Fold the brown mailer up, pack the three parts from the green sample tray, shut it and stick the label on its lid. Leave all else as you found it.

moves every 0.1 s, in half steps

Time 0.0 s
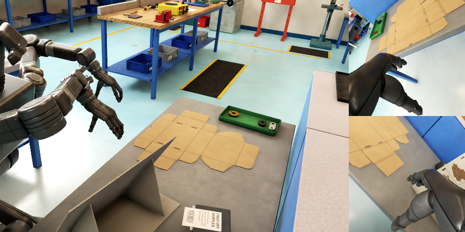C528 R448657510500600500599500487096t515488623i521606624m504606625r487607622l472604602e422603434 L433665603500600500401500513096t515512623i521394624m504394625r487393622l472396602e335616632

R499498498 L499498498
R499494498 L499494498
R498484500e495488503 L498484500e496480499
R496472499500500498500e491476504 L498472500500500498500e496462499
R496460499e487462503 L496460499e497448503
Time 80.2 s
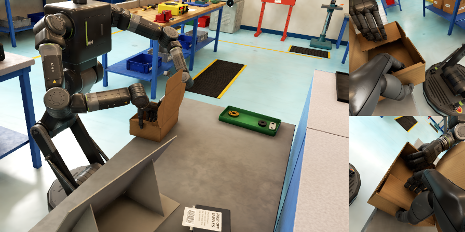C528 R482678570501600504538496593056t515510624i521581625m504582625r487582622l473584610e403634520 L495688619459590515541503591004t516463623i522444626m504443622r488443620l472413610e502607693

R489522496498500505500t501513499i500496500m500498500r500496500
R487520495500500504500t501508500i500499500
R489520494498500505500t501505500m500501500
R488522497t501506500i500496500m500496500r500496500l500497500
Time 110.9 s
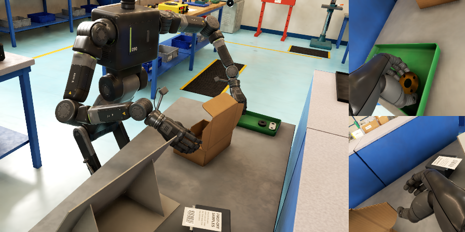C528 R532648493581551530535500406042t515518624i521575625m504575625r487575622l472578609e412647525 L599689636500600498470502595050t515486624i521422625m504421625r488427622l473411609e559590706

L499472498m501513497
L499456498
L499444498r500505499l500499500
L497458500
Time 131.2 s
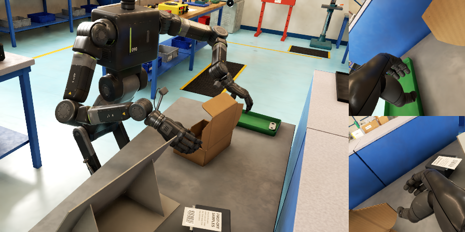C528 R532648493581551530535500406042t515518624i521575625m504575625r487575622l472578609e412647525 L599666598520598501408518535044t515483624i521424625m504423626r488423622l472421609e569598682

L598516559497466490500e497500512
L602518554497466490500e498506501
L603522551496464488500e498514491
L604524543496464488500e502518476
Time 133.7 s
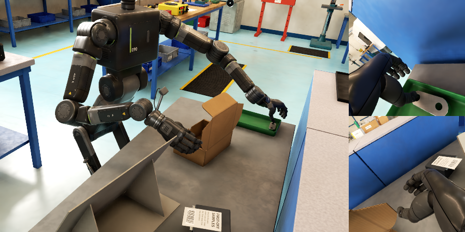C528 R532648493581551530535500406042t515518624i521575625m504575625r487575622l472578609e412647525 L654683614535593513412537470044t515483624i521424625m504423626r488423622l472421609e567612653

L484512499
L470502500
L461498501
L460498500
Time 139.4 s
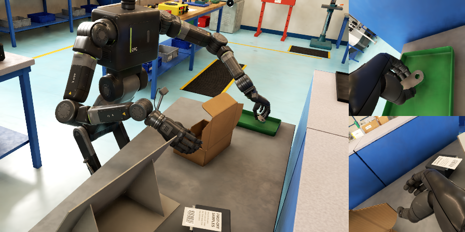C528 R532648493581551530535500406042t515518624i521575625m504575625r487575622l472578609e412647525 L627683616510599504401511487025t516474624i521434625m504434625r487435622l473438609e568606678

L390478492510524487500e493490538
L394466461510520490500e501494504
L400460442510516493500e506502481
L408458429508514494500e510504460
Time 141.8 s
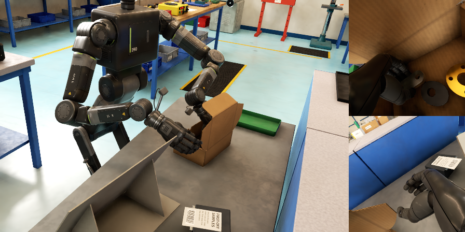C528 R532648492581551530535500406042t515518624i521575625m504575625r487575622l472578609e412647525 L558689555501600499412501547027t515476624i521433626m504434626r487435622l473438609e561620639

Lt500501500i500498500m500498500r500498500l500498500
Lt499501500i500498500m500497500r500497500l500497500
Lt500502500i500497500m500497500r500497500l500496500
Lt500506500i500493500m500493500r500491500l500490500
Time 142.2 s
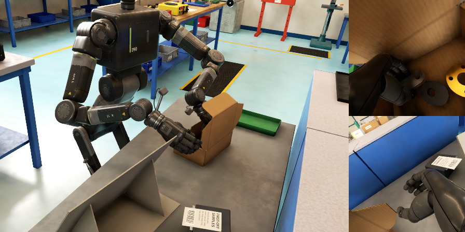C528 R532648493581551530535500406042t515518624i521575625m504575625r487575622l472578609e412647525 L558689555501600499412501547032t515478624i521431626m504431626r487432622l473435609e561620639

Lt500504500i500494500l500489500
Ll500490500
hold
hold
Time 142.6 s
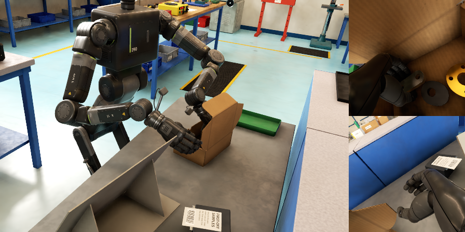C528 R532648493581551530535500406042t515518624i521575625m504575625r487575622l472578609e412647525 L558689555501600499412501547042t515482624i521425626m504425626r487424622l472423609e561620639

hold
L500498503t500499500
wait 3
L500474503
L500448503497498500500t500501500
L505420504487492502500
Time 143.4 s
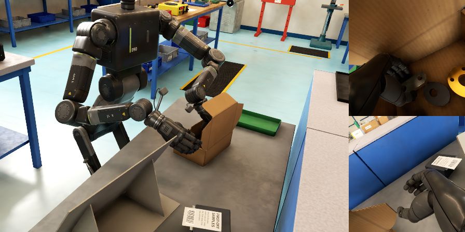C528 R532648492581551530535500406042t515518624i521575625m504575625r487575622l472578609e412647525 L558685555501600499411502546041t515481624i521425626m504425626r487424622l472423609e562618640

L509410508475486503500e523474538
L521418522466484505500
L529438539463484507500
L541460555463484510500
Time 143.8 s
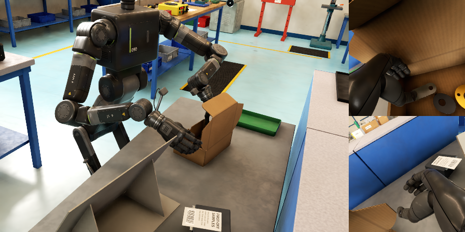C528 R532648492581550530535500406042t515518624i521575625m504575625r487575622l472578609e412647525 L561670557499598479407507537042t515482624i521425626m504425626r487424622l472423609e566615651

L546472563461486511500
L552482566463486510500e498490618
L556488568461488511500e490486617
L559490566461488511500e483484612
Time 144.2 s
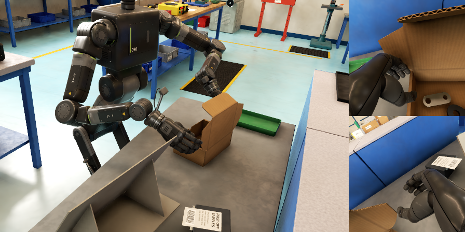C528 R532648493581551530535500406042t515518624i521575625m504575625r487575622l472578609e412647525 L571665569495589454404508525042t515482624i521425626m504425626r487424622l472423609e566613674

L562490564461488511500e476486602
L564486557461488511500e474484589
L565480551461490511500
L566468538461492511500
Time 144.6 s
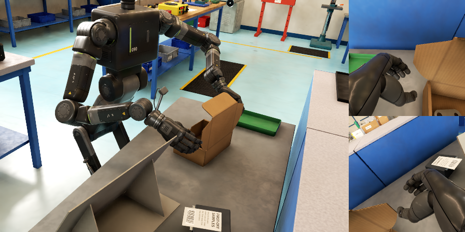C528 R532648493581551530535500406042t515518624i521575625m504575625r487575622l472578609e412647525 L584662579493573432401506516042t515482624i521425626m504425626r487424622l472423609e561610692

L564456522461492511500
L562436499462492513500
L554426482467494512500
L536444481478496507500
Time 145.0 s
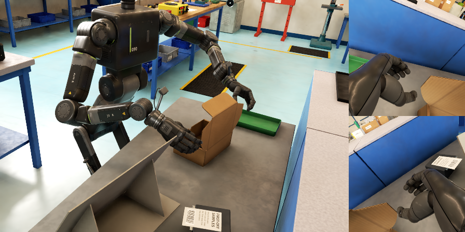C528 R532648493581551530535500406042t515518624i521575625m504575625r487575622l472578609e412647525 L596651580491554416401501511042t515482624i521425626m504425626r487424622l472423609e559608697

L513476490
hold
L497498500
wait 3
L499498498
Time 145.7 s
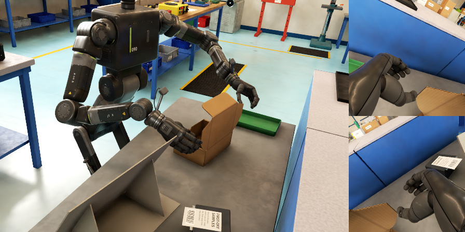C528 R532648493581551530535500406042t515518624i521575625m504575625r487575622l472578609e412647525 L598648579492550414400500510042t515482624i521425626m504425626r487424622l472423609e559609697

hold
hold
hold
R528498534500502497500 L476500461e510514470
R557498567t500502500i500498500m500498500r500498500l501498500 L453502423499502498500t500499500i500501500m500501500r500502500l500502500e516532441
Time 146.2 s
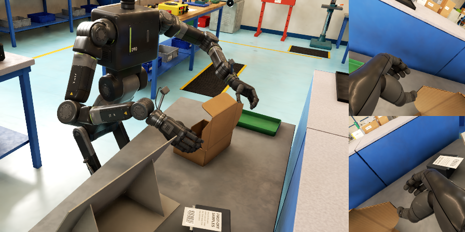C528 R535648497581550530534500406042t515518624i521575625m504575625r487575622l472578609e414648526 L595648574491550414400500510042t515482624i521425626m504425626r487424622l472423609e560609695

R574498582t500504500m500500501 L440502405t500495499i500504499m501502499
R566496573499502498500t501509499i500496500m500499500r500496500l500495500e570528550 L446500418500498500500t500497500i500503500m500503500r500503500
R546498558499516498500t500503500m500496500l500496500e558528569 L457498442500484500500m500501500r500504500l500503500
R522498543500530500500t500503500m500498500r500495500l500495500e551530582 L464498465500470500500t500493499i500503500m500502500r500506500l500506500
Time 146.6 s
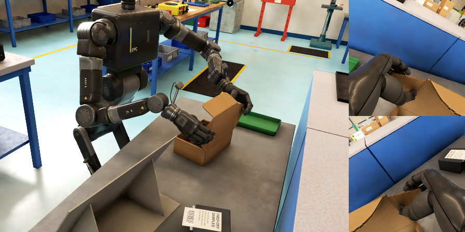C528 R547648509584549524528500404033t515524624i521571625m504573625r487572622l472573609e428655538 L586648560497550413400501504036t515479624i521428626m504427625r487428622l472426609e561618682

R504498529500538500500t500504500i500497500m500498500l500496500e540526580 L473498487500460500500t500497500i500504500m500504500l500504500
R496498518500540500500t500507499i500496500m500498500r500496500l500496500e529518566 L480496500500460500500t500496500i500506500m500505500r500504500l500505500
R494498512502534499500t501508498i500495499m500497499l500499500e521510549 L484496502500466500500t500503501m500505500l500499500
R494498509502528499500t501508498i500495499m500496499r500497500e517506537 L487498500498474501500t500497499i500502499m500500499r500503500l501501500
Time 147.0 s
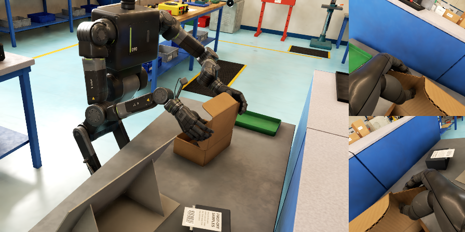C528 R546648512587549504504500400025t515528623i521567625m504570625r487567622l472573609e434659551 L584648560518550415402501480028t515476624i521434626m504433625r487433622l472427609e558626673

R496500508502522499500t501509498i500496499m500496499r500497500e515504526 L489498498497478500500t501487497i500506498m500503499
R493498508500518500500t501509498i500497499l501499500e510504517 L488498501500482500500t502479494i500509497m500505498l501501500
R482496503500506500500t501509498i500497499m500497500r500498500e487498482 L491494514500494500500t502481495i500509498r500504500
R469492495501492502500t501509498i500496499r500498500e458492447 L495490526501508502500
